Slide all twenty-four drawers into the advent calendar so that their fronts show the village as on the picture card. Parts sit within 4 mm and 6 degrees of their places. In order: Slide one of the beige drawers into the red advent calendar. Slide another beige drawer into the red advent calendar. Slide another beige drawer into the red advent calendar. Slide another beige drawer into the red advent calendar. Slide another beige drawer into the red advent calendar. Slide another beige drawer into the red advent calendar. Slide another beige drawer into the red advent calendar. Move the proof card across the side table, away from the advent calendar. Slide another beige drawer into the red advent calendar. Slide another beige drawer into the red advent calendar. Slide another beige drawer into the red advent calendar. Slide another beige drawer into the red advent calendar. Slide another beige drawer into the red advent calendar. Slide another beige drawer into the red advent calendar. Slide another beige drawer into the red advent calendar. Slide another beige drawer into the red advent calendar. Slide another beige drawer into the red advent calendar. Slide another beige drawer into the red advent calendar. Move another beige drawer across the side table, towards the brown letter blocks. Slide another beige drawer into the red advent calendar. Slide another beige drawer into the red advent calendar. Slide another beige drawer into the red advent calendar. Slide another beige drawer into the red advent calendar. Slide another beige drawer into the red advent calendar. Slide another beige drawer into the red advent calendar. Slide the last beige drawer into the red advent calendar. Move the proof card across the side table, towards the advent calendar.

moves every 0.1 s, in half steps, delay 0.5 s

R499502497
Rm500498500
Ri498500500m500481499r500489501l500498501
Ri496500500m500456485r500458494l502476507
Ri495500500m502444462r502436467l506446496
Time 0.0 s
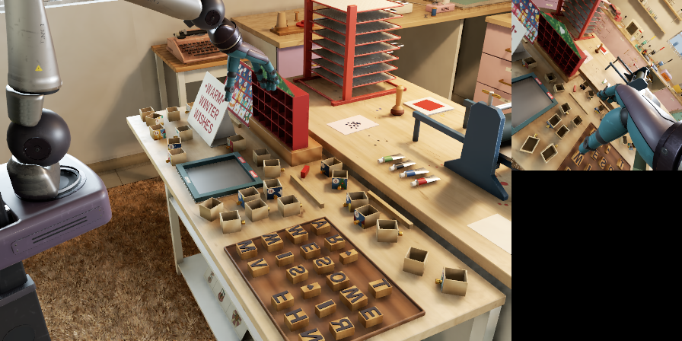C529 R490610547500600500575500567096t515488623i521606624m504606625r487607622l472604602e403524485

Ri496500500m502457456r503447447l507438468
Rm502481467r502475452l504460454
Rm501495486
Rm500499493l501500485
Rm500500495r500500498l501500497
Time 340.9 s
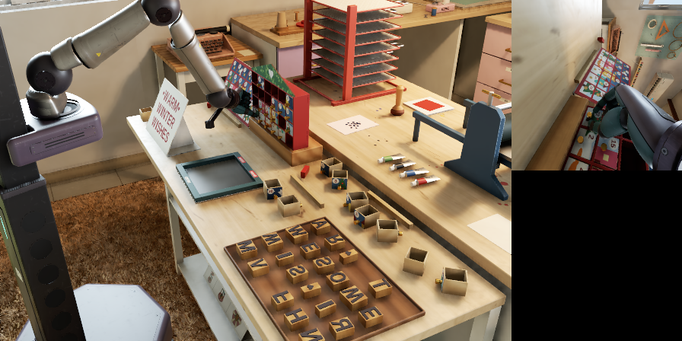C529 R490677672573559534459498591007t515531625i516562625m506544574r490540566l479539560e435572596

R463468463t501490500i500511500
R466466465t501496500i500504500
R472466470t500491500i500509500
R480470474
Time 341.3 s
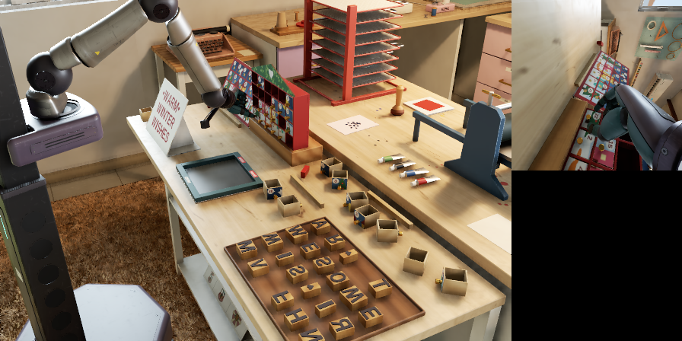C529 R484676670573559534459498591016t515525624i515568625m506544574r490540566l479539560e432568594

R488482483
hold
hold
hold
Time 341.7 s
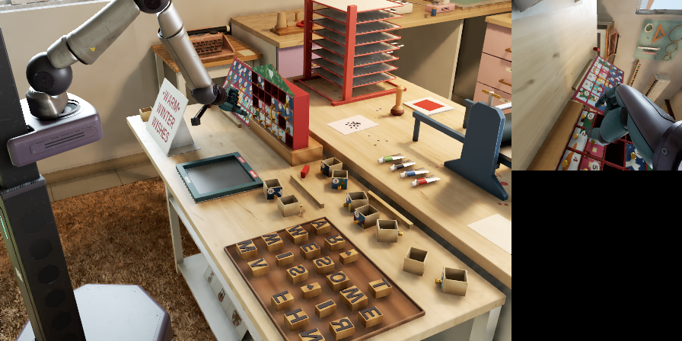C529 R478670664573559534459498591029t515517624i515577625m506544574r490540566l479539560e428561590

B500499500
B499495500
B497488500
B495479501
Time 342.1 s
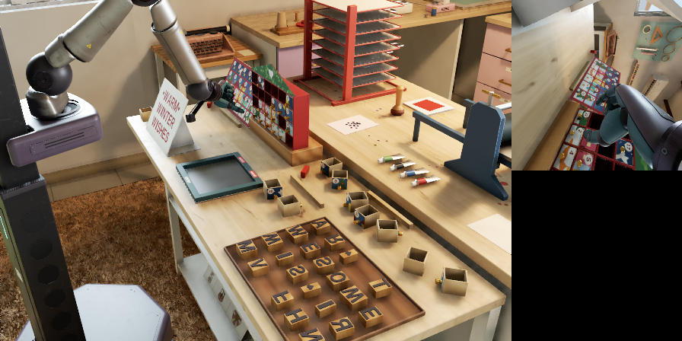C529 R477667661573559534459498591038t515511624i515583625m506544574r490540566l479539560e426558589

B493470501
B490462501
R500502496 B489454501
B487448501
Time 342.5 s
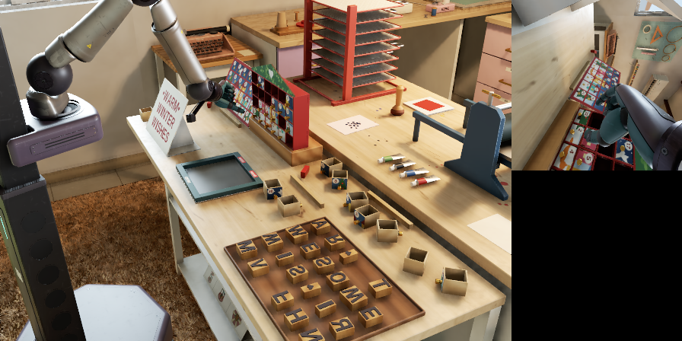C529 R478667660573559534459498591038t515511624i515583625m506544574r490540566l479539560e427558587

B486443501
B485439502
B485435502
B484433502
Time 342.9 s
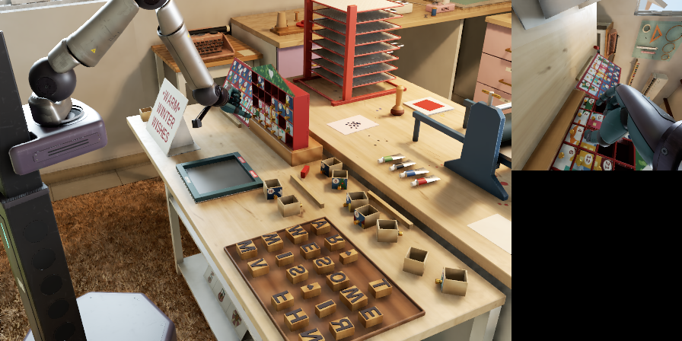C529 R485666645573559534459498591038t515511624i515583625m506544574r490540566l479539560e435558573

B483432502
B483433502
B484434501
B485436501
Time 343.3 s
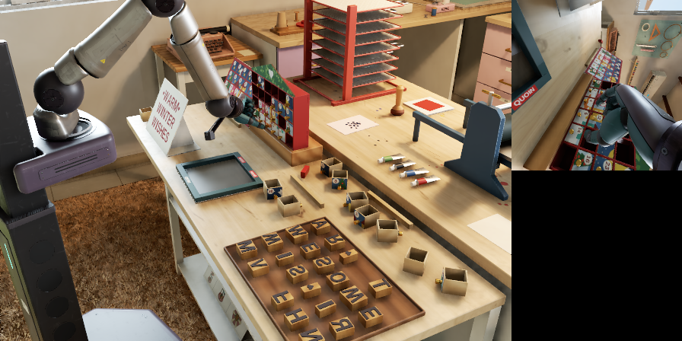C529 R497666622573559535458498591038t515511624i515583625m506544574r490540566l479539560e448558549

B486440502
B487445502
B488450501
B489457501
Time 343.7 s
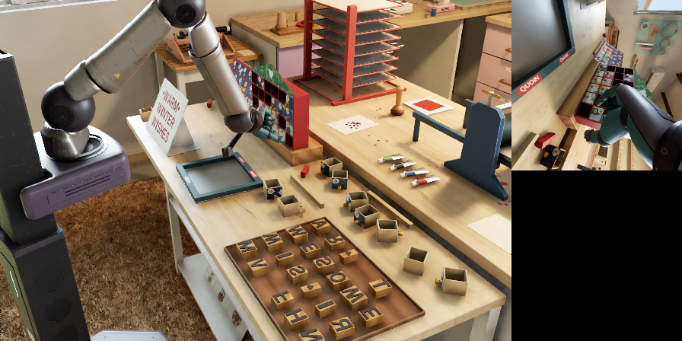C529 R511666596572559535458498591038t515511624i515583625m506544574r490540566l479539560e462558523

B491465501
B493473501
B496481500
B498490500
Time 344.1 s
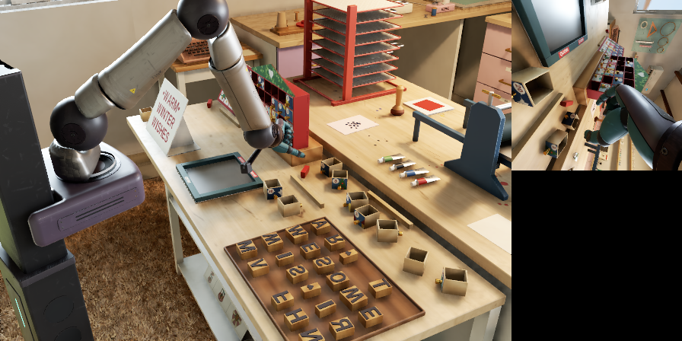C529 R523667575572559536457498590038t515511624i515583625m506544574r490540566l479539560e474558502

hold
hold
hold
hold
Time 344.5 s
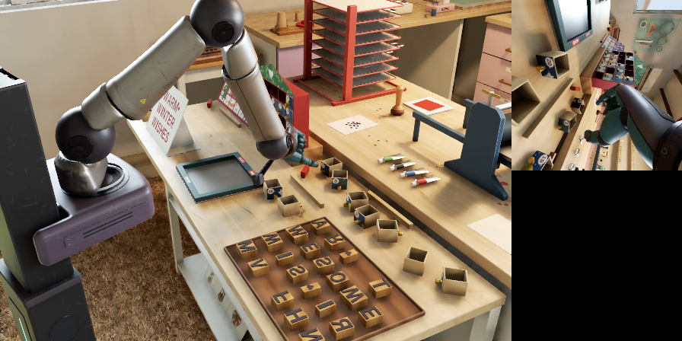C529 R529667564572559536457498590038t515511624i515583625m506544574r490540566l479539560e480558491

hold
R493502492498500504500t500501500i500499500
R487502486496500507500
R486500484494500512500
